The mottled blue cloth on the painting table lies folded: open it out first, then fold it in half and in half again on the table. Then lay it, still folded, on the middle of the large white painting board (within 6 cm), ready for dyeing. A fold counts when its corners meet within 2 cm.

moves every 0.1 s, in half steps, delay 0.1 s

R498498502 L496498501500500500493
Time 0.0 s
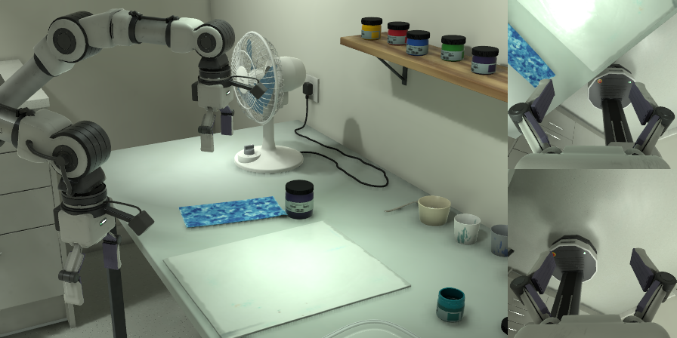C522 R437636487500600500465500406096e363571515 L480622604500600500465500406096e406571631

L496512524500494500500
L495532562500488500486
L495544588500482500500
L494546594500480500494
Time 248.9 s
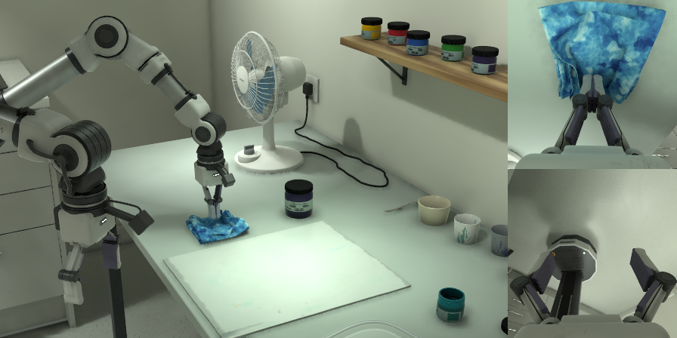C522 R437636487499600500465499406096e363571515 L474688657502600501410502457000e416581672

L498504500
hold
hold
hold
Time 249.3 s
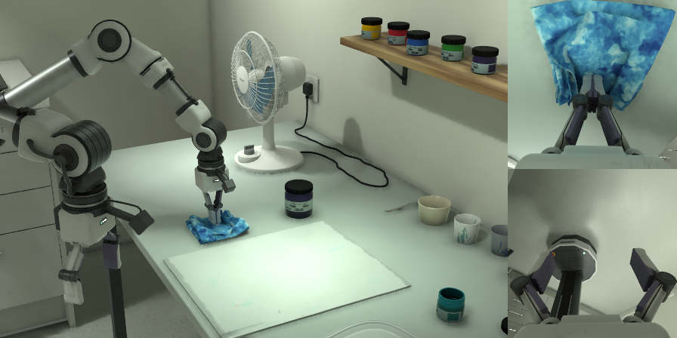C522 R437636487499600500465499406096e363571515 L474691657502600501410502457000e417582672

L496500499
hold
L498502500
L498502500
L500502502
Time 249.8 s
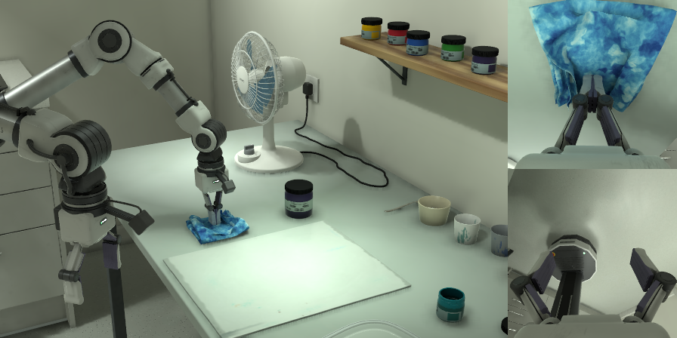C522 R437636487499600500465499406096e363571515 L474691657502600501410502457000e417582672

L504502503500500500513
L508502503
L508502503500500500520
L507504505
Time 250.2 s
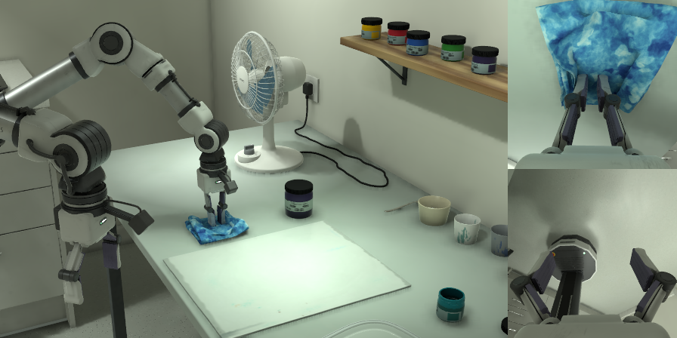C522 R437636487500600500465499406096e363571515 L476692657502600501410502457016e418584671

L507504505500500500509
L507504505
L507504505500500498510
L507504505
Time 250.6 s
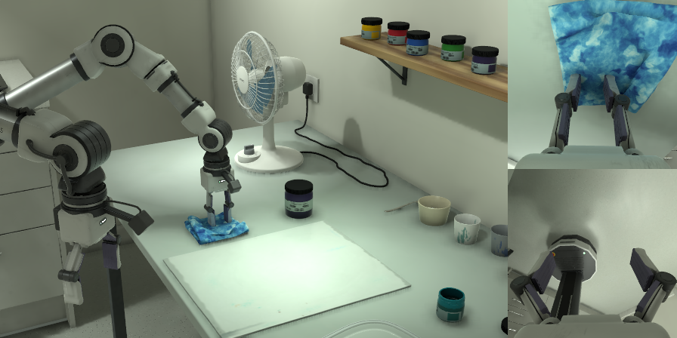C522 R437636487500600500465499406096e363571515 L478692658501600501410502457034e419585671

L506502503502500500506
L506502503
L506502503
hold
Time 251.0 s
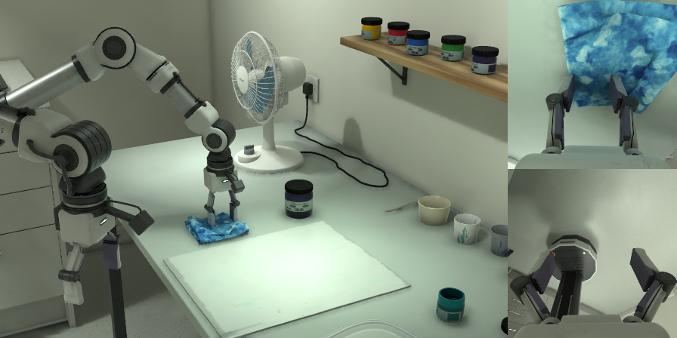C522 R437636487499600500465499406096e363571515 L480692659501600501410502457046e419586671

L498502500500500498500
L498502500
hold
hold
L498494500
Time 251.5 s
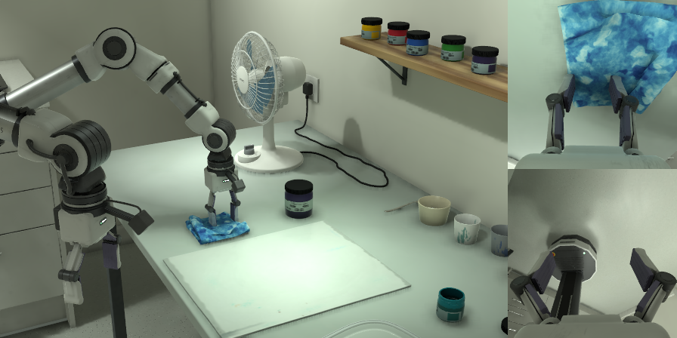C522 R437636487500600500465499406096e363571515 L480692659501600501410502457047e420586671

L498486500
L498476500
L498468498
L499462494
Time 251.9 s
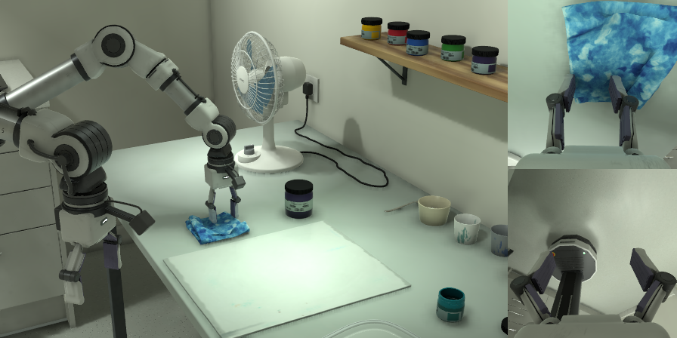C522 R437636487499600500465499406096e363571515 L480689659502600501410502457046e419585672

L502462490
L501474494
L498490498
hold
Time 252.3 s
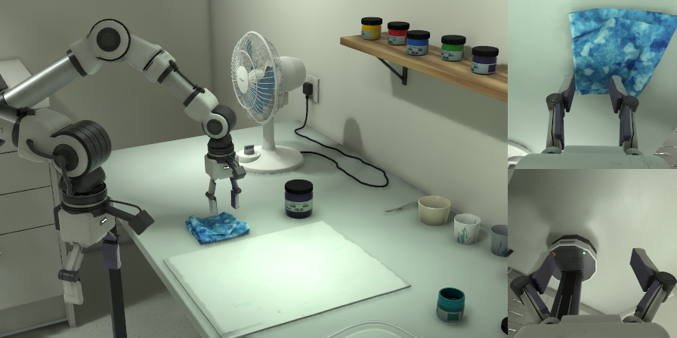C522 R437636487499600500465499406096e363571515 L481683658502600501410502457046e417582671

hold
L495498491500474500497
L495496485498448500495
L493494481498438500500
L493494481498436500500
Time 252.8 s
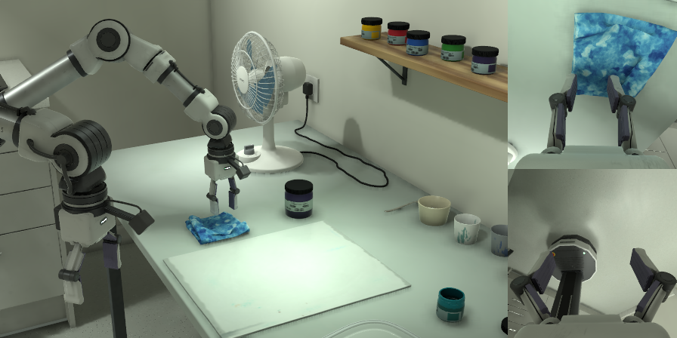C522 R437636487499600500465499406096e363571515 L480683657502600501419502441041e417581670

L495496483498436502500
L495496483498438502495
L495496481498438502500
L494496479500438500500
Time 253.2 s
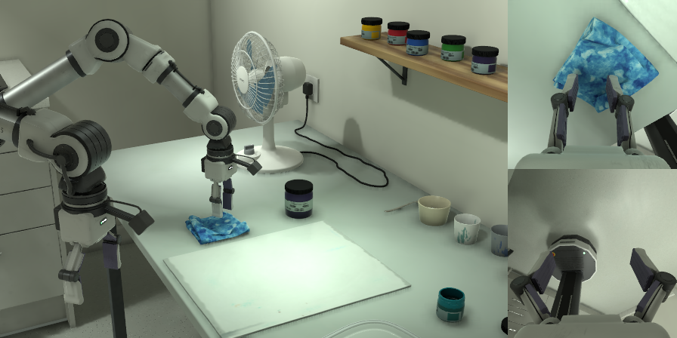C522 R437636487499600500465499406096e363571515 L480682653500600500456501410036e417581667

L494498479500436500500
L492500476500436500495
L492502474498436500500
L494506475498440500500
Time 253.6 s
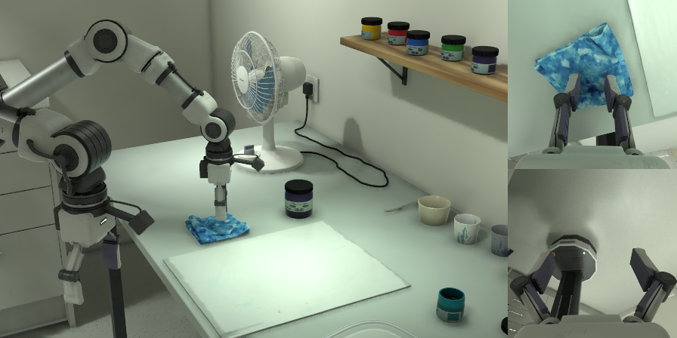C522 R437636487499600500465499406096e363571515 L479682649500600500496500400033e417580663

L494512477500446500500
L495518481500458500500
L496528489500476500500
L497532495
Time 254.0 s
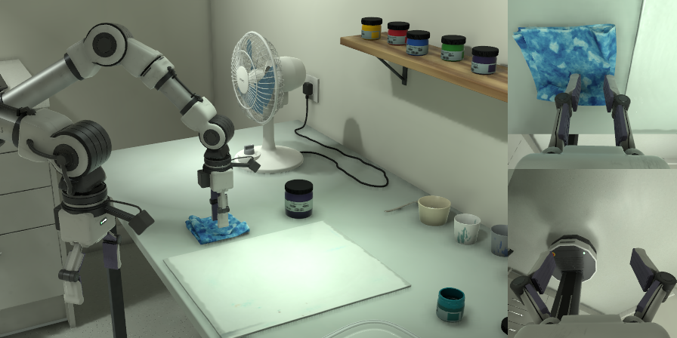C522 R437636487499600500465499406096e363571515 L478685643500600500540501408031e418581659

L498522500
hold
hold
L496496499
